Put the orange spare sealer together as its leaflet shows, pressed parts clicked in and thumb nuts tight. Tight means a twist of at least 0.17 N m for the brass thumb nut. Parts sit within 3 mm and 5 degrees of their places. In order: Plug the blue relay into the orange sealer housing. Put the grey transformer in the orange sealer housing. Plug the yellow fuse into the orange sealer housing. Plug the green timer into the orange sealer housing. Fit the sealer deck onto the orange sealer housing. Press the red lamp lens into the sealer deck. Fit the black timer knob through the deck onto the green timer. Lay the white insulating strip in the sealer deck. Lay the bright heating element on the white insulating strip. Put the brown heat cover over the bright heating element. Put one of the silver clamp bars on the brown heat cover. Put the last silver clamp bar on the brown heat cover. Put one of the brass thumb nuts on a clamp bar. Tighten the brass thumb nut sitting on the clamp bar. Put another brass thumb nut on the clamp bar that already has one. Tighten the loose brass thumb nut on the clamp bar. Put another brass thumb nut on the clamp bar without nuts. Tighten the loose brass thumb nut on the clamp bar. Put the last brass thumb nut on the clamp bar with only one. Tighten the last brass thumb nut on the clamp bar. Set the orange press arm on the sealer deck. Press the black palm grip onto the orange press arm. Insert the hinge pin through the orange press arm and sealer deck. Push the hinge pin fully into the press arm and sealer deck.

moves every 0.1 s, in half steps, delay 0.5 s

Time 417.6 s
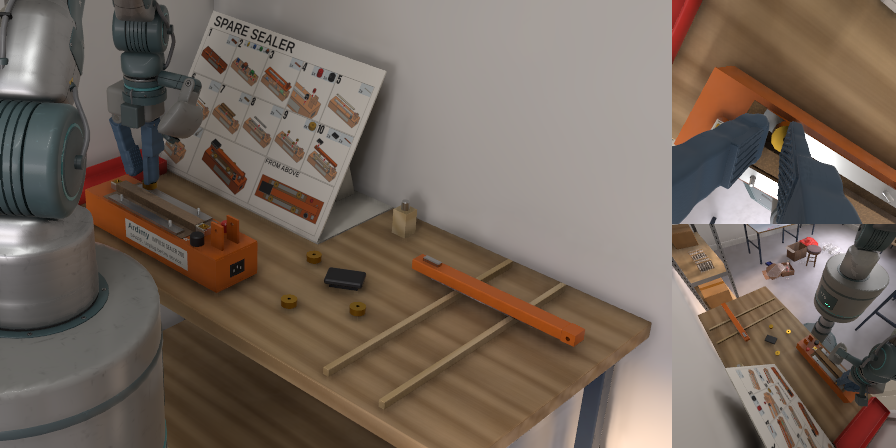C528 R428698665500600500584500447014e422561604

R502516498500616500500
R502516498502616502500
R502516498502616502500
R501516497500614500500
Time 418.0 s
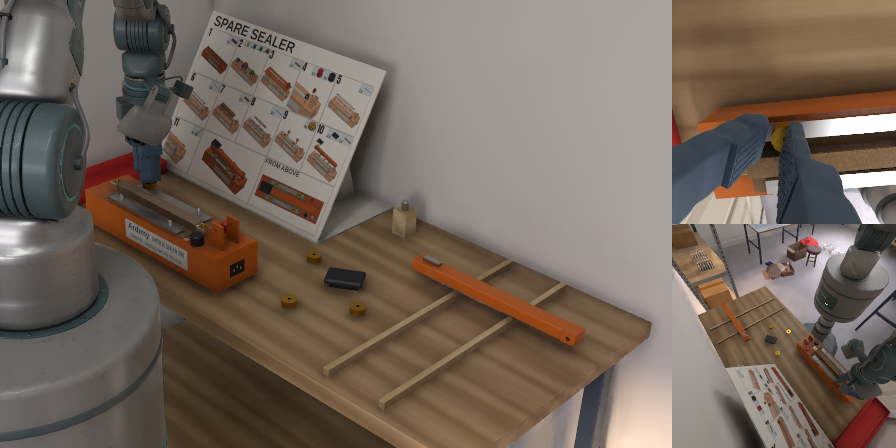C528 R428698665500600500532500405014e423561604

R501516497500614500500
R501516496501616499500
R502516497501616498500
R501516496500614500500
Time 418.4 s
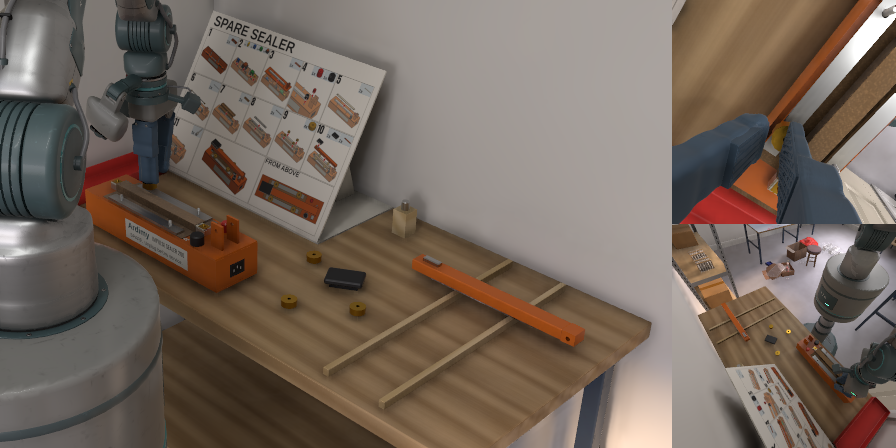C528 R429698665499600500444500417014e423561604

R501516496502616500500
R500516496502616500500
R499516496500614498500
R500516496499614498500
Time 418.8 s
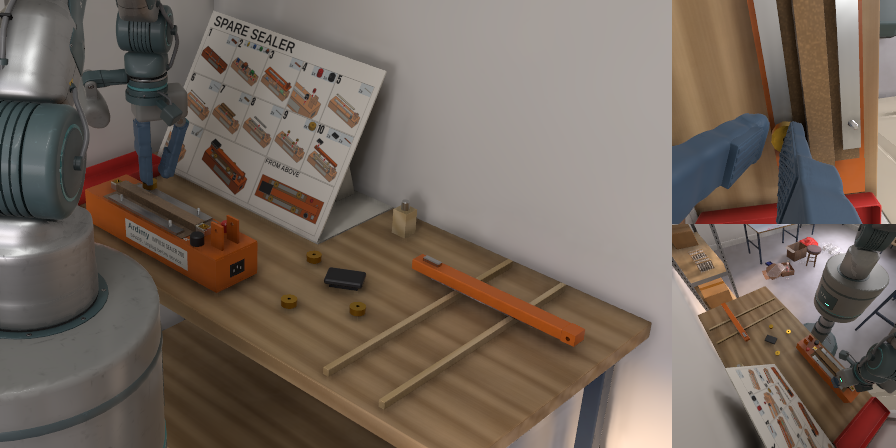C528 R429698664500600500404500473014e423561604

R500516497500616500500
R500516497500616500500
R499516497500616500500
R499516497498614499500
